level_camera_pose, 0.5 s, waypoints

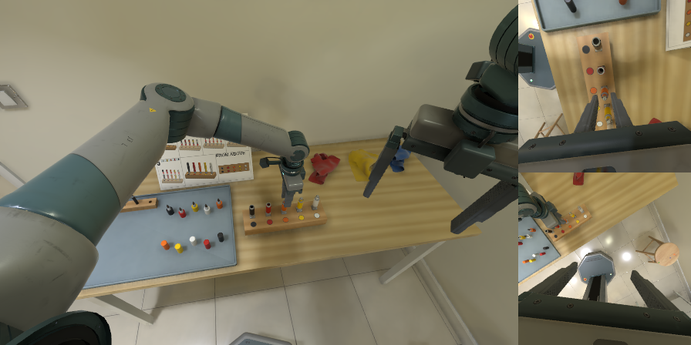R 259 326 215, 0 100 -1, 86 0 -51, 128. L 98 683 476, 0 100 0, -15 0 99, 30. Base. Camera 814, 0 75 67, 100 0 0
R565582304500600499586500449128 L524671369500600500485500599030 B500500500

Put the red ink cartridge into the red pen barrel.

L505660370500600500485500599030
